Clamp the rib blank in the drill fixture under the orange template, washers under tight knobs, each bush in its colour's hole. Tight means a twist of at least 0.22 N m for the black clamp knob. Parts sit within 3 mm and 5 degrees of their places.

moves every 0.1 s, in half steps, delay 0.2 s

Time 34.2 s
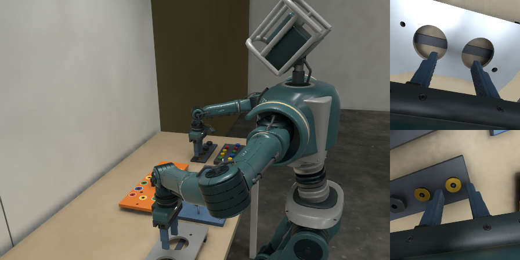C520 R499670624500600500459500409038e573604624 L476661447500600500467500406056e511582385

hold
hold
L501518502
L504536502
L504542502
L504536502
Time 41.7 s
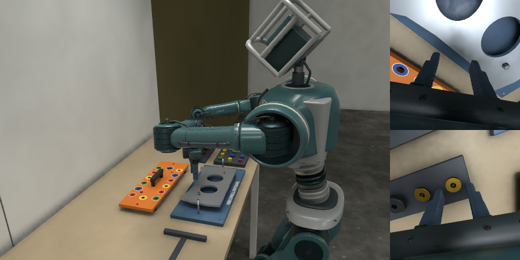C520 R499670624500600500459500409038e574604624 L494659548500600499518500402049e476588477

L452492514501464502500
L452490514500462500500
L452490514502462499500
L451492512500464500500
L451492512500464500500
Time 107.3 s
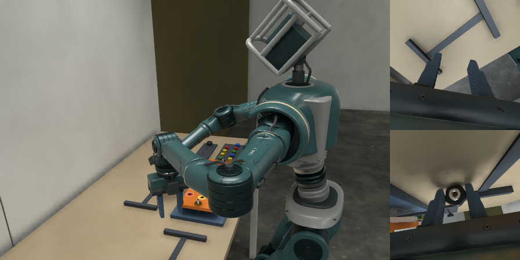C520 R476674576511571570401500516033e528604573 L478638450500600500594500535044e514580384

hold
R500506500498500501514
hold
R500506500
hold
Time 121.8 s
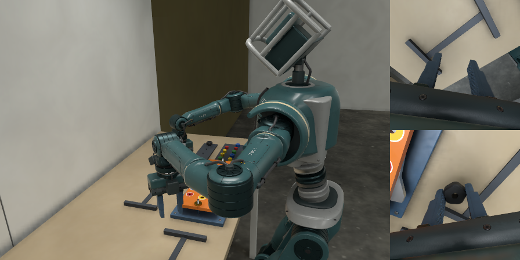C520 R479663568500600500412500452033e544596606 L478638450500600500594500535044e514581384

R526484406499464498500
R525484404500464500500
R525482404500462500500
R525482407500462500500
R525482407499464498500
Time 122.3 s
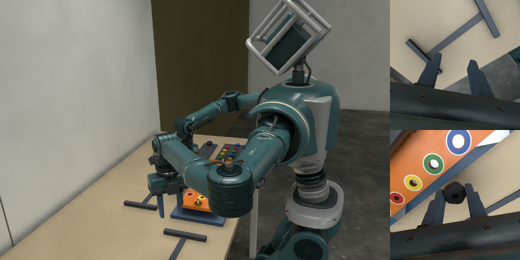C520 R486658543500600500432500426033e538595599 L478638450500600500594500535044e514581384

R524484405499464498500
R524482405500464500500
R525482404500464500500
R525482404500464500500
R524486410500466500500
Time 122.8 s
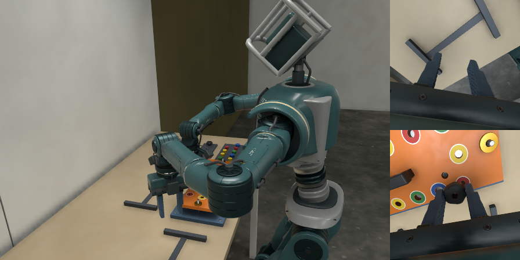C520 R492654518500600500461500408033e530593585 L478638450500600500594500535044e514581384

R518506432498472501500
R512522456498482501500
R504522479
hold
hold
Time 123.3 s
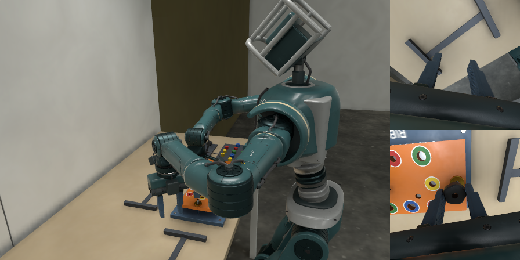C520 R497654500500600500484500401033e525593571 L478638450500600500594500535044e514581384

hold
R498502501
R498506501
R498510501
R498512501
R500514500
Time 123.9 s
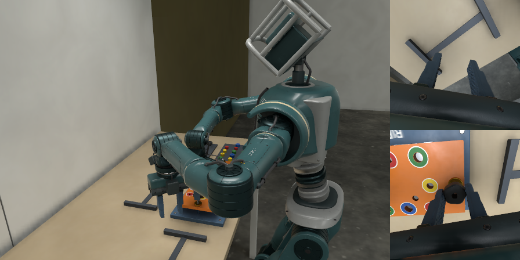C520 R497656500500600500483500401033e525594570 L478638450500600500594500535044e514581384

R500514500
R500510500
hold
hold
hold
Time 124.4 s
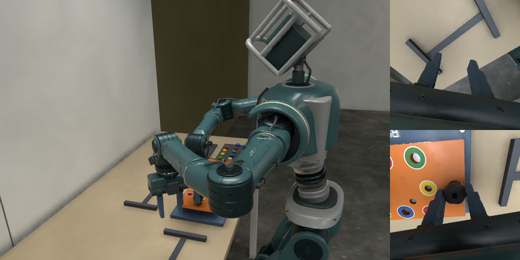C520 R497659500500600500483500401033e525595570 L478638450500600500594500535044e514581384

R500500500502534499500
R500500500502568499500
R500500500502586499500
R500500500502586499500
R500500500502588499500e504518500
R500500500502588499500
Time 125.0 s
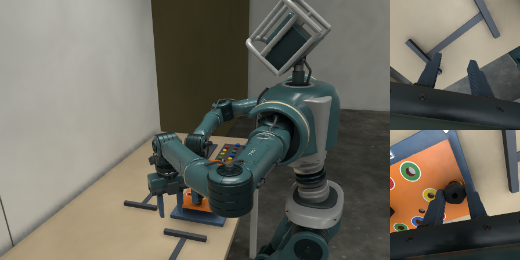C520 R497659500500600500447500415033e526597569 L478638450500600500594500535044e514581384

R500500500502588499500
R500500500502580499500
R500500500502552499500
hold
hold
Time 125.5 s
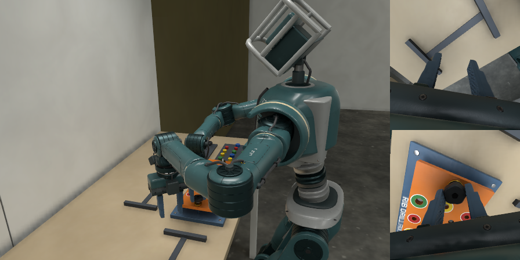C520 R497659500500600500403500476033e526600569 L478638450500600500594500535044e514581384

R500500500499500498500
hold
R500500500499500498514
R500500500500500500511
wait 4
R500496500
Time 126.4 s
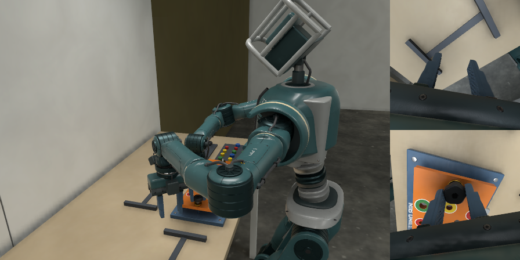C520 R497659500500600500401500485035e526600569 L478638450500600500594500535044e514581384

R500476500
R500454504
R504438528
R509438555
R511464586500498500500
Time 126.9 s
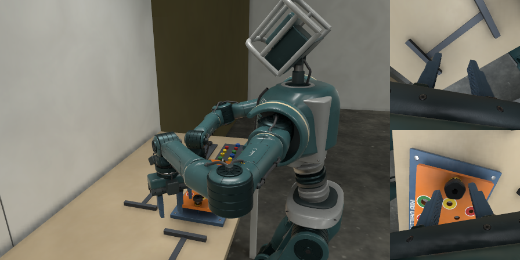C520 R497654500500600500401500485044e526598570 L478638450500600500594500535044e514581384

R512494604
R514510612501498497500e546510596
R515514614501498497500
R515514614500496500500
R515514614
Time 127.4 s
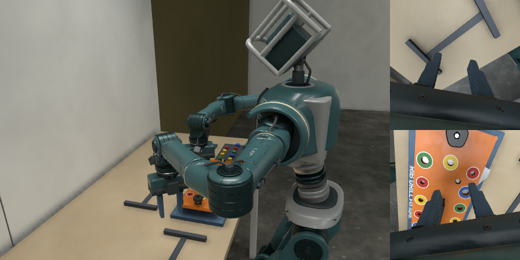C520 R499647522500600500401500484044e532595590 L478638450500600500594500535044e514581384

R515514614
R512514613502498499500
R512512613
R514512612500498500500
R514512612500498500500
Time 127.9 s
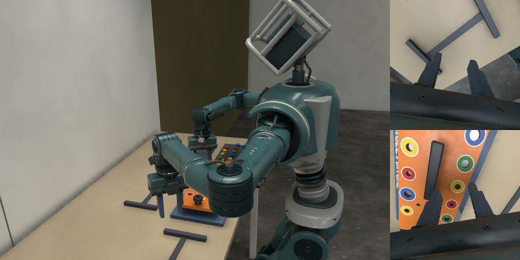C520 R502650552500600500402500481044e549595612 L478638450500600500594500535044e514580384

R514512612500496500500
R512512613
R512514613500498500500
R512514613500498500500
R512512613500498500500
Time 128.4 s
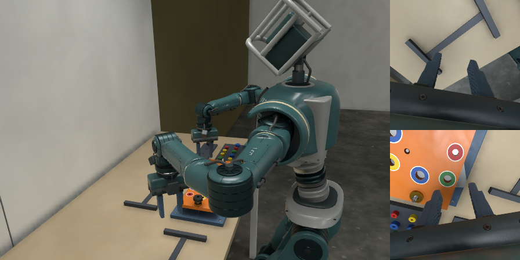C520 R506654582500600500402500478044e568594625 L478638450500600500594500535044e514580384

R513512615500498500500
R512512613
R512512613500498500500
R512512613501498502500
R511514614501496502500
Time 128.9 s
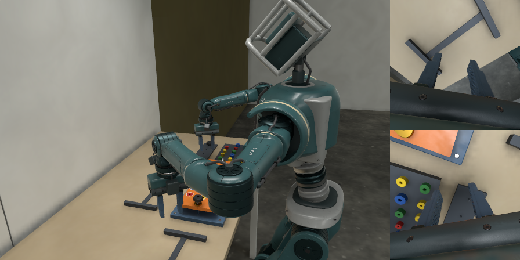C520 R509657612500600499403500477044e582592630 L478638450500600500594500535044e514580384

R513512615
R512512613
R512512613501498502500
R511514614
R510516610503498501500
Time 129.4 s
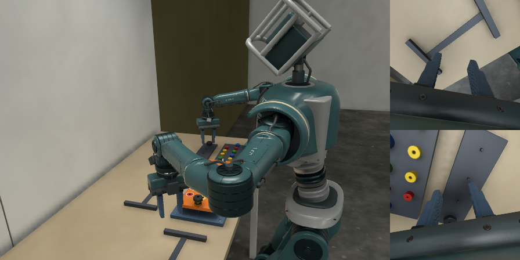C520 R513661642500600499403500475044e586592630 L478638450500600500594500535044e514580384

R508526586503498501500
R504536555
R501528525
hold
hold
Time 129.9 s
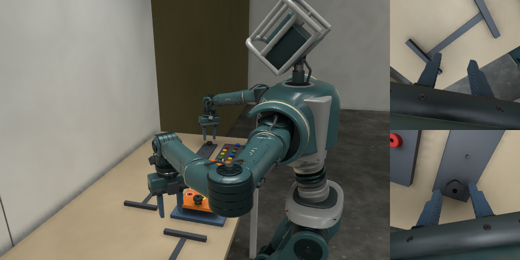C520 R516667666500600500404500473044e579595628 L478638450500600500594500535044e514580384

hold
R500510500
R500520500
R500526500
R500524500500498500500
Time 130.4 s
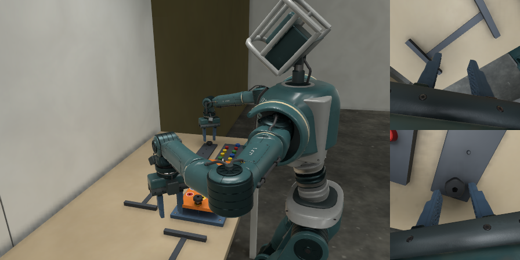C520 R515668667500600500404500473044e578596628 L478638450500600500594500535044e514580384

R500514500
hold
R500500500
hold
R500500500500500500475 L501500502500498500500
L504502511500488500500
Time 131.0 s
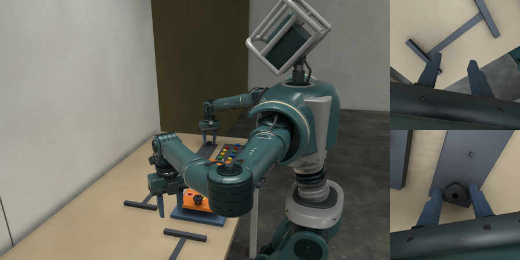C520 R516673667500600500404500472044e576598627 L478638450500600500594500535044e514580384

R500498500 L510504525500478500500
R500490500 L513506534500468500500
R500478500 L515508538500464500500
R500462500 L516508539500462500500
R500454496500498500500 L516508539501462502500
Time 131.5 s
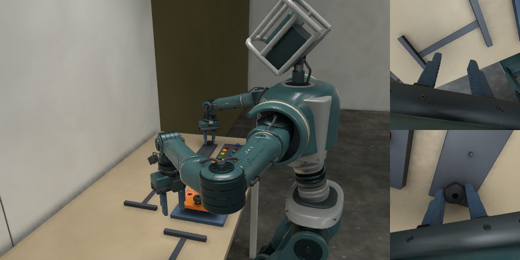C520 R516672667500600500404500472033e577598627 L480639455500600500586500551044e510580385

R504464467500484500500 L516508539501462502500
R510478437500470500500 L516508539500462500500
R513486419499464498500e554480513 L516508539500462500500
R514486416499462498500e543484510 L516506539500462500500
R514486416499462498500e536490507 L516508539500462500500
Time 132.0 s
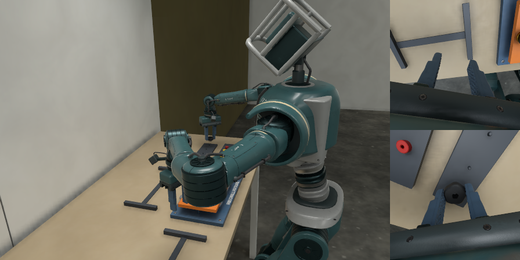C520 R517663658500600501409500459033e584594630 L484641466500600500564500577044e501580391

R513486419499462498500e528492505 L516508539500462500500
R513488419499462498500 L516508539500462500500
R510488418498462501500 L516508539502462499500
R510488418498462501500 L516508539503462501500
R513486419500462500500 L516506539501462502500
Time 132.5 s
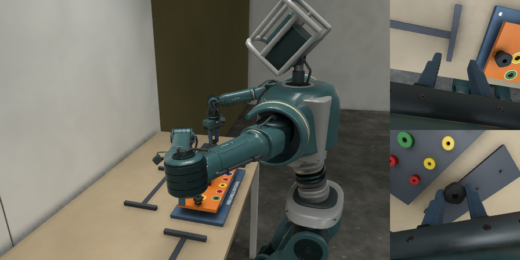C520 R520660637500600501428501431033e593590632 L488643476500600499534501594044e492580400

R513486419499462498500 L516506539500462500500
R511486420499462498500 L514508540500462500500
R510488418500462500500 L514508540500462500500
R510488418500462500500 L516508539500462500500
R513488419499462498500 L518508538500462500500
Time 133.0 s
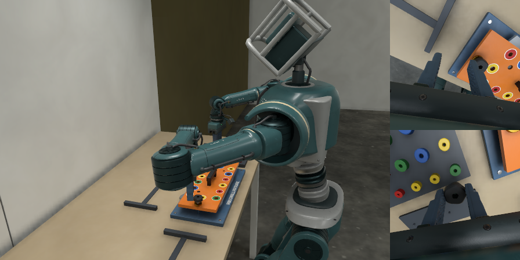C520 R523656616500600500456500410033e596590632 L492645486500600500500500600044e484581411

R511486420499462498500 L516508539500462500500
R511486420500462500500 L516508539500462500500
R510490422500464500500 L516512539502464499500
R508506438500470500500 L511526531503470501500
R505520458499480498500 L508536521501480502500e492514530
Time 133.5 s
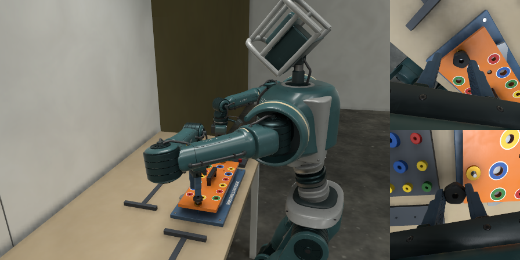C520 R526652594500600500489500401033e591590632 L497647497500600499466501594044e478584423

R504518479497490499500 L506528510500490500500
R502508492
hold
L499500498500500500500
R498500501
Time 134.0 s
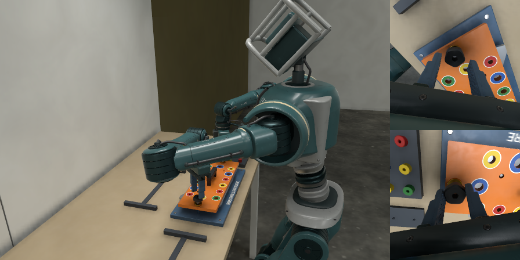C520 R527655586500600500501500400033e587592631 L498652501500600500455500589044e476586429

R498502501 L498510501
R497504502 L499520498500502500500
R498508501 L499526498
R498510501 L499524498500502500500
R500514500e497500499 L500516500
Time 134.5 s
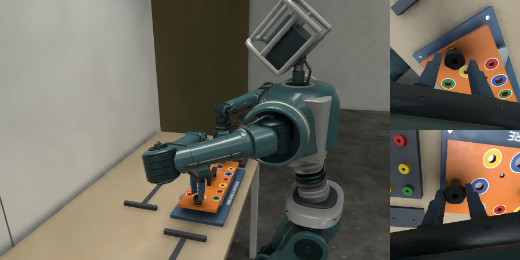C520 R526656587500600500501500400033e587592631 L498655500500600500455500589044e476587429

R500516500e495498499
hold
hold
hold
L500500500500500500475
hold
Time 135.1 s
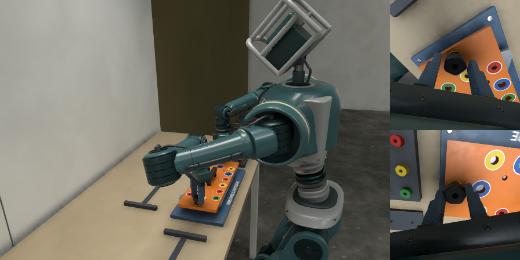C520 R527658587501600499501499400033e587592631 L498658500500600500456500590044e476589429

hold
hold
hold
hold
R498502501501524502500 L500500500500524500500
R498502501502568499500 L500500500500568500500
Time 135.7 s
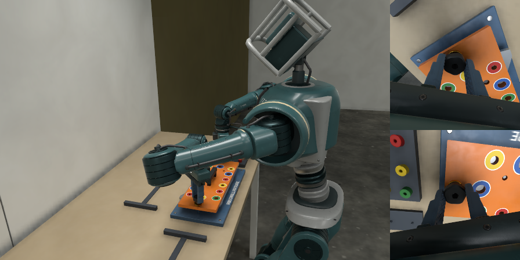C520 R527658587501600499501499400033e587592631 L498658500500600500456500590032e476589429

R498502501502602499500 L500500500500600500500e498484504
R498502501502616499500 L500500500498612501500
R498502501500616500500 L500500500497614499500
R499502503502616499500 L500500500497614499500
R499502503502616499500 L499500498497614499500e497484506
